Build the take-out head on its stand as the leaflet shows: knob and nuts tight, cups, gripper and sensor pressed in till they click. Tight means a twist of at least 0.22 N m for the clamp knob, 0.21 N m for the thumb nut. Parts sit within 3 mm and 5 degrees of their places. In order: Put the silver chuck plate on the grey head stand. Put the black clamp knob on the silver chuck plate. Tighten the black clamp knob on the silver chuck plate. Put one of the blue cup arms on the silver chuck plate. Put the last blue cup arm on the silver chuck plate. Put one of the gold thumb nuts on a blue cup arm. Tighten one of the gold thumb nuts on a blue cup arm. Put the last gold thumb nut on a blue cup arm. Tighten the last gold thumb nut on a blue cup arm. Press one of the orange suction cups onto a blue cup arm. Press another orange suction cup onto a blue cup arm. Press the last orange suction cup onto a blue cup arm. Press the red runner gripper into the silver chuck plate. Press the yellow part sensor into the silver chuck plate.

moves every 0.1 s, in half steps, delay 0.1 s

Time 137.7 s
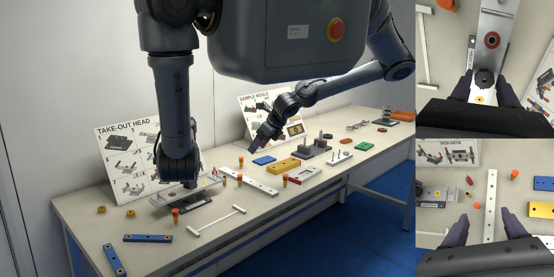C521 R542621539457584532561500579066e649541515 L479645512500600500430500571048e482582422

L500500500500454500500
L500500500499466502500
L500500500499468502500
L500500500500466500500
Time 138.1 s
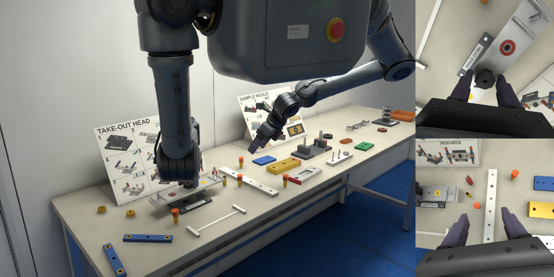C521 R542621539457584532561500579066e649541515 L479645511500600499408500540048e482582422

L500500500500466500500
L500500500500468500500
L499500502500468500500
L502500501500468500500
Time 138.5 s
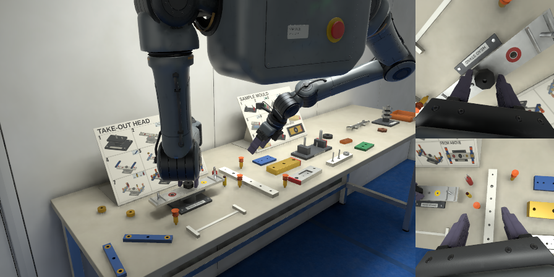C521 R542621539457584532561500579066e649541515 L479645511500600499401500515048e483581422

L502500501500468500500
L500500500500466500500
L500500500500462500500e504498511
L500500500500438500500
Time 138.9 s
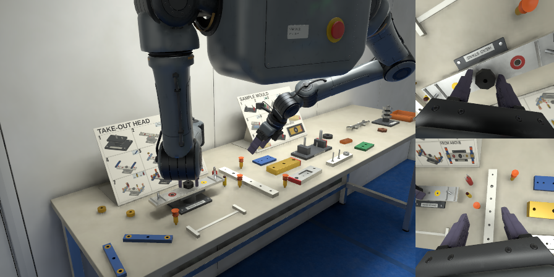C521 R542621539457584532561500579066e649541515 L479645511501600500401500489048e483581423

L502500501500412500500
L500500500500402500500
L498500499499400502500
L500500500499398502500
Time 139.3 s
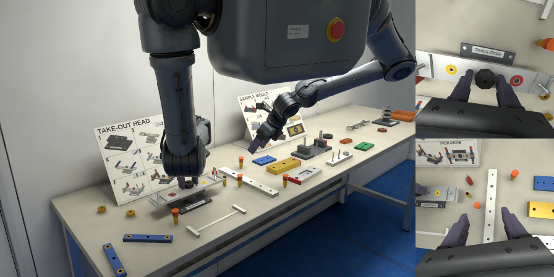C521 R542621539457584532561500579066e649541515 L479645511501600500429501429048e485581426

L500498503500398500500
L500500500500400500500
L500500500500400500500e511496515
L500500500500400500500e503498505
